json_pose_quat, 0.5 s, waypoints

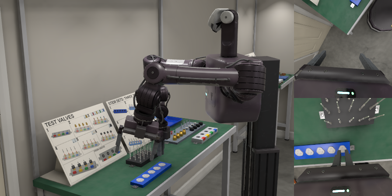R 349 -72 873, 0 0 -100, -61 -79 0, 12. L 500 384 1060, 23 -14 -96, -96 12 -25, 110. Base. Camera 571 1554 1519, -10 -97 -22, -99 10 -2
{"right": {"position": [0.349, -0.072, 0.873], "rotation": [0.001, 0.946, -0.324, 0.002], "gripper": 0.012}, "left": {"position": [0.500, 0.384, 1.060], "rotation": [0.040, -0.649, 0.748, -0.131], "gripper": 0.110}, "base": [0.000, 0.000, 0.000]}

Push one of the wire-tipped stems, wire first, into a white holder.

{"right": {"position": [0.370, -0.080, 0.906], "rotation": [0.002, 0.999, -0.041, 0.001]}, "left": {"rotation": [0.040, -0.649, 0.748, -0.130]}}
